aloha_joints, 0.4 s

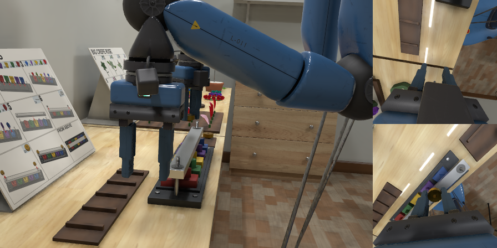R joints -5 -7 121 0 -114 -138, 375 -192 840, 0 0 -100, -61 -79 0, 33. L joints 14 -5 119 0 -114 -104, 380 288 840, 0 0 -100, -100 0 0, 42. Torso joints 669. Camera 264 846 1016, 11 -98 -19, -99 -12 5
[0.236, -0.093, 2.079, -0.001, -1.987, -1.811, 0.44, -0.082, -0.126, 2.112, -0.003, -1.987, -2.407, 0.35, 0.669]

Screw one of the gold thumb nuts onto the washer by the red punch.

[0.237, -0.093, 2.079, -0.001, -1.986, -1.812, 0.44, -0.304, -0.084, 2.068, 0.000, -1.985, -2.473, 0.32, 0.669]
